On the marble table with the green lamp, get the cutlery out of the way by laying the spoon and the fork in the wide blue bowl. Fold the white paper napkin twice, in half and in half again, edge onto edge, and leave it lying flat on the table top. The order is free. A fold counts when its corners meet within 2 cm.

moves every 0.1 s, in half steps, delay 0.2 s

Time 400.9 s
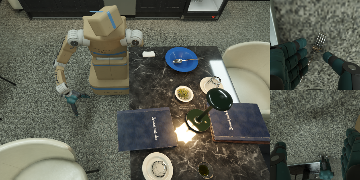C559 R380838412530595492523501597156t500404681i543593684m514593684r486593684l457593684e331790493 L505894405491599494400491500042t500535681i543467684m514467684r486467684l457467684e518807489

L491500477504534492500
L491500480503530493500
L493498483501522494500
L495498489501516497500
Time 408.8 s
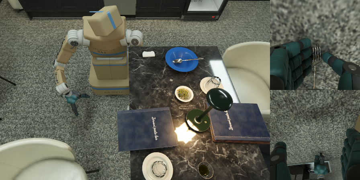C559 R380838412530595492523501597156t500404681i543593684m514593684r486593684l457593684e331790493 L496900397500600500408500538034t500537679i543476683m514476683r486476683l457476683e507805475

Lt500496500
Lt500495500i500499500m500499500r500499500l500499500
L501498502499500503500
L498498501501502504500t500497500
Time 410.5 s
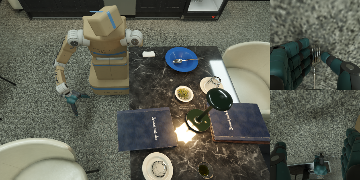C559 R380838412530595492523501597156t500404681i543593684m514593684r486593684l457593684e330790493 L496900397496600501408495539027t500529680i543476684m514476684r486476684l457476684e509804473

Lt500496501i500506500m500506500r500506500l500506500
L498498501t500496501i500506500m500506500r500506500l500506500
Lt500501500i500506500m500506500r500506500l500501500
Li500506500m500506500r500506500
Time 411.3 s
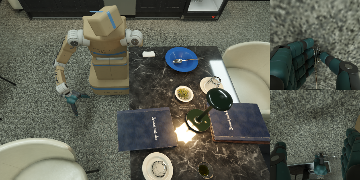C559 R380838412530595492523501597156t500404681i543593684m514593684r486593684l457593684e330790493 L496900397495600502408495539014t500527680i543487684m514487684r486487684l457487684e509804473

Lt500488496i500504498m500504498r500504498l500504498
Lt500481493i500507497m500507497r500507497l500507497
Lt500482493i500507497m500507497r500507497l500507497
Li500507497m500508497r500507497l500507497
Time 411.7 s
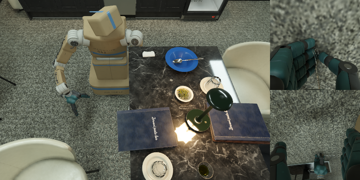C559 R380838412530595492523501597156t500404681i543593684m514593684r486593684l457593684e330790493 L496901397495600502408495540005t500521679i543490683m514490683r486490683l457490683e508804473

Ll500507497
hold
Li500506498r500506498
L501492502
L501484502
L500480500
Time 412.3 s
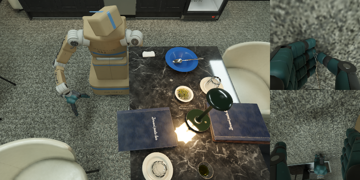C559 R380838412530595492523501597156t500404681i543593684m514593684r486593684l457593684e330790493 L496900397495600502408495540001t500519678i543492682m514491682r486492682l457492682e508804473

L499478498
L500476500
L500476500
L501476502
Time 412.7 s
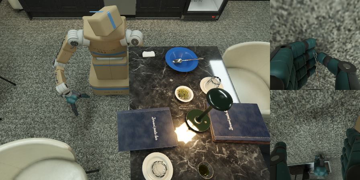C559 R380838412530595492523501597156t500404681i543593684m514593684r486593684l457593684e330790493 L496897397495600502408495540001t500519678i543492682m514492682r486492682l457492682e509805475

L499478503
L500482500
hold
L500496500
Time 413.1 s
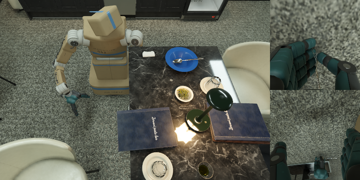C559 R380838412530595492523501597156t500404681i543593684m514593684r486593684l457593684e330790493 L496892398495600502408495540001t500519678i543492682m514492682r486492682l457492682e509805477

hold
hold
L505492507500504500500t500487495l500508497
L512486514500508500500
L522478521499514498500
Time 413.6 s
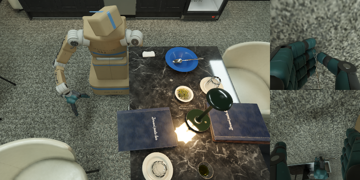C559 R380838412530595492523501597156t500404681i543593684m514593684r486593684l457593684e330790493 L496892397495600502408495540001t500519678i543492682m514492682r486492682l457492682e509805476

L529470528498518497500
L539464539497524495500
L545460547497528492500
L549458554497530492500
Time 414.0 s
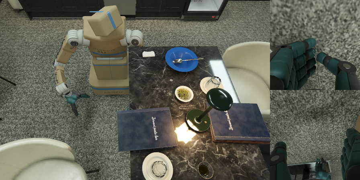C559 R380838412530595492523501597156t500404681i543593684m514593684r486593684l457593684e330790493 L500888402497600501412497548001t500519678i543492682m514492682r486492682l457492682e512807483

L549456556495532493500
L547456560494530495500
L543456565494528495500
L541458569494528495500
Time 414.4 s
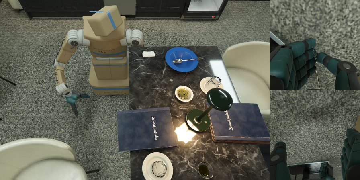C559 R380838412530595492523501597156t500404681i543593684m514593684r486593684l457593684e330790493 L510879412502600497426504567001t500519678i543492682m514492682r486492682l457492682e518808497

L541460569493528493500
L541460569493528493500
L539460570492528496500
L540462572492526496500
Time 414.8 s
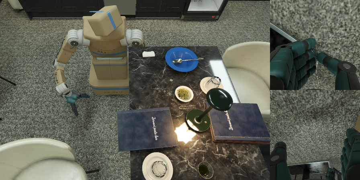C559 R380838412530595492523501597156t500404681i543593684m514593684r486593684l457593684e330790493 L520870427505599490442512580001t500519678i543492682m514492682r486492682l457492682e525806516

L538464573491526494500
L533466577491528494500
L531470580491528494500
L528476583489522495500
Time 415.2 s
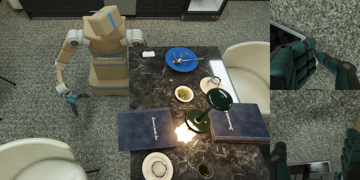C559 R380838412530595492523501597156t500404681i543593684m514593684r486593684l457593684e331790493 L528862442507598481460520589001t500519678i543492682m514492682r486492682l457492682e536797536

L523482586488516496500t500487496m500508497l500509496
L519486587486514497500
L515488589484514499500
L514492590486514497500
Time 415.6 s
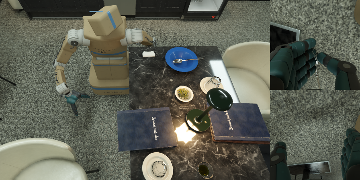C559 R380838412530595492523501597156t500404681i543593684m514593684r486593684l457593684e331790492 L534857459506596472477528593001t500519678i543492682m514492682r486492682l457492682e545779559

L511494590485514496500
L510496588486512497500
L511496587486512497500
L509496576486512497500
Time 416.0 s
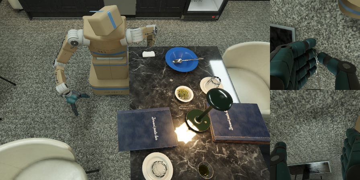C559 R380838412530595492523501597156t500404681i543593684m514593684r486593684l457593684e331790492 L537855478504592461487539591001t500519679i543492682m514492682r486492682l457492682e544757578

L508496565489510498500
L506498547493506500500
L503498529496504501500
L500498514499502498500
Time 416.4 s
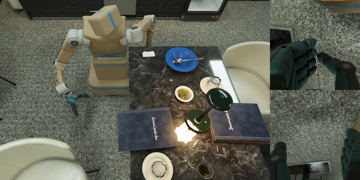C559 R380838412530595492523501597156t500404681i543593684m514593684r486593684l457593684e331790492 L540855495502588452496548588001t500520679i543492682m514492682r486492682l457492682e539740587

hold
L501498502
hold
hold
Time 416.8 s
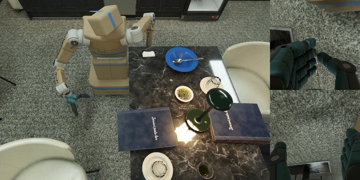C559 R380838412529595492523501597156t500404681i543593684m514593684r486593684l457593684e331790492 L540855499501587450498550587001t500520679i543492682m514492682r486492682l457492682e537737589

R500492500 L500494500
R500484500e506492498 L499486498e499496503
R502474499e510486500 L499478498497500499500e497490507
R500468500e513480501 L499472498e498484508
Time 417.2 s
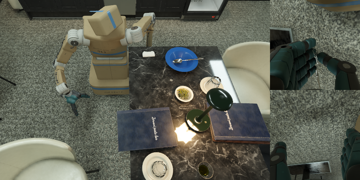C559 R380838412530595492523501597156t500404681i543593684m514593684r486593684l457593684e331790492 L540855499501587450498550587001t500520679i543492682m514492682r486492682l457492682e538737588

R500464500500500500500e514474503 L500466500e501480509
R499456498e514468503 L500458500e502474510
R498450501498500501500e513464501 L500452500e505468511
R500446500e510464500 L499448498e507464510
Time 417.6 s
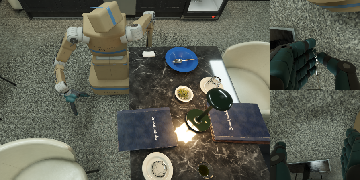C559 R380831411530595492523501597156t500404681i543593684m514593684r486593684l457593684e332785492 L540849498501586449498551586001t500520679i543492682m514492682r486492682l457492682e538733590

R500450500e512464499 L500450500e507466510
R500456500e514466500 L501456502e502472510
R499458503e516466501 L500460500e500476510
R500456500e514464500 L500460500e500476510
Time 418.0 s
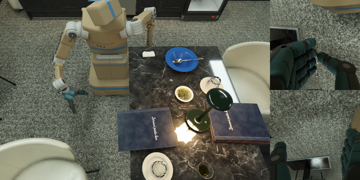C559 R380821411529595491523502597156t500404681i543593684m514593684r486593684l457593684e334777492 L540838498501586450498550586001t500520679i543492682m514492682r486492682l457492682e539725593

R500456500e514464500 L500456500e501472509
R500458500e516464501 L500458500e501474509
R498456501e513462501 L500458500e500472510
R501456502e513462501 L501458502e498474508
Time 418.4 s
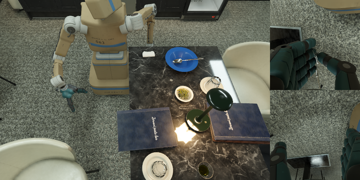C559 R380812411529595491523502597156t500404681i543593684m514593684r486593684l457593684e337769493 L540830498501586449498551586001t500520679i543492682m514492682r486492682l457492682e539719595

R501456502e513462501 L498456501e501470509
R500458500e512462499 L498456501e501472509
R498458501e510462500 L500458500i500506498r500506498l500510496e500472507
R498458501e511462502 L501460502e500474507
